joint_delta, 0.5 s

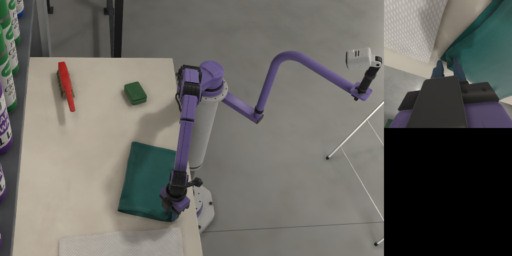R joints 7 -40 51 76 0 53 42, 530 245 25, 0 0 -100, -15 -99 0, 26. Camera 1342 688 1597, -57 -30 -77, -60 79 13

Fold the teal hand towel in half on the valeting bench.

R453525521430500549521500
